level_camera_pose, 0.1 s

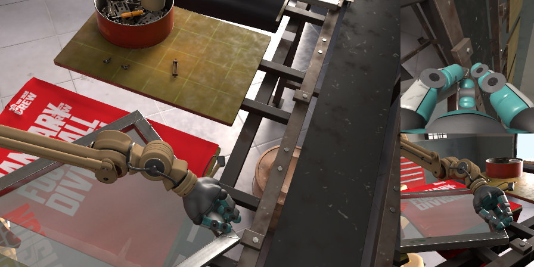R 120 945 437, 77 52 -38, 5 -63 -77, 14, tips 0 -17 120, 15 9 123, -16 9 123. Camera 1001, 5 81 58, 100 -6 0
R530736359577552462505437423014t500500500i500500500m500500500

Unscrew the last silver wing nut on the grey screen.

R530736359578552465508437423000t500504498i495497497m506497497
